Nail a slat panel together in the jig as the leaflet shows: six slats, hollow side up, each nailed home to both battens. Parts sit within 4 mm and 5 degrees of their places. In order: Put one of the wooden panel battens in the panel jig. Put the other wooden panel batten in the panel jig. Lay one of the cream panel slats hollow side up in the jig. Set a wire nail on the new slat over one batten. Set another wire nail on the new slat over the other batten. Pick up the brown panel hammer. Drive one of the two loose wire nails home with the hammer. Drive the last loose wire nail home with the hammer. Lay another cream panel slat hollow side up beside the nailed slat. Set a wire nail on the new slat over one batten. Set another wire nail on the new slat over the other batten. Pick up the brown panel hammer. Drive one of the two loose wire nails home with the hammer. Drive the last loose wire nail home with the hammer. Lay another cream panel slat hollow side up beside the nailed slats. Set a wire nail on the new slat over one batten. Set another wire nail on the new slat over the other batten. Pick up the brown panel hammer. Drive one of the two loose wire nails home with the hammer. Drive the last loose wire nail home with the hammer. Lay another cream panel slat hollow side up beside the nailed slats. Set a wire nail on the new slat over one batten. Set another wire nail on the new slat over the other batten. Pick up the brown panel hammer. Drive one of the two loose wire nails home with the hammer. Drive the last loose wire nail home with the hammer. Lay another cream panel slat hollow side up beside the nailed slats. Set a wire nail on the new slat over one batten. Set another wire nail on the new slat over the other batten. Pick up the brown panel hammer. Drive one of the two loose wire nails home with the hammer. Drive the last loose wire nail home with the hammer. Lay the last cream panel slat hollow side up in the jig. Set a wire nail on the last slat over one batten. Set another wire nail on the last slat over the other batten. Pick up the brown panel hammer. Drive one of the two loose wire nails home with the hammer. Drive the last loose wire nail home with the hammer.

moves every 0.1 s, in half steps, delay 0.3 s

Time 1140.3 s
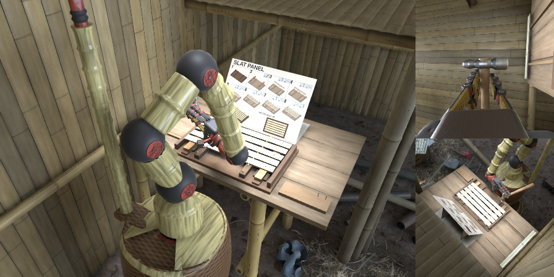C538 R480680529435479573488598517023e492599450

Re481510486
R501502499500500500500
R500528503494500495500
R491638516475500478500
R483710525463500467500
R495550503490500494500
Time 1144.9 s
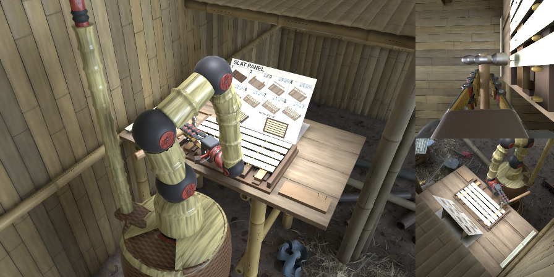C538 R476707531434496575500600505023e502608460

hold
hold
R498492493
hold
hold
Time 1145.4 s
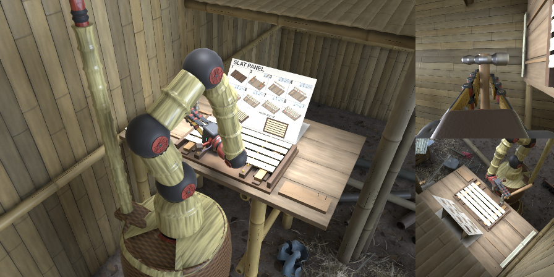C538 R478684529434481573489598516023e496600453

hold
R497496503500500497500
R492518509492500491500
R486628519472500475500
R484708524461502466500
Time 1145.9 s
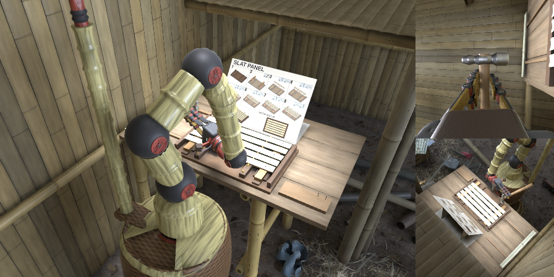C538 R478684528435481573489598516023e495599452

R499552504490502494500
R512358481522500520500
R502452486503500503500
R486632504477500477500
R498544506496500499500
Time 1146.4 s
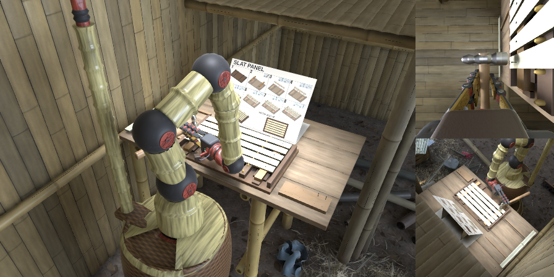C538 R477701532434497575500600504023e501606460

R513360488523500523500
R502452489502500504500
R485630502479498479500
R496542504497500500500
R513360488523500523500
